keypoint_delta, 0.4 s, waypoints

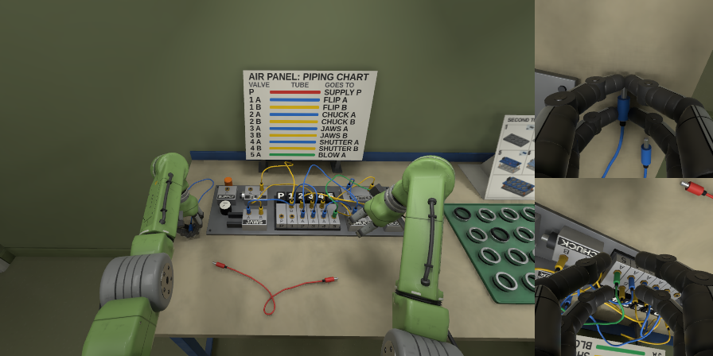R 257 584 398, -15 95 26, -86 0 -50, 21, tips 18 -19 146, 18 18 146, -18 19 146, -18 -18 146. L -250 721 466, 2 100 -9, -98 0 -19, 0, tips 18 7 146, 18 -6 146, -18 -13 147, -18 12 146. Base. Head 0 46. Camera 743, 0 72 70, 100 0 0

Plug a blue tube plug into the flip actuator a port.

R500500499500500502500500503t500500500i500499500m500500500r500500500 L501500467505501495503501501t500498499i500504499m500506498r500495498 B500500500 E500503
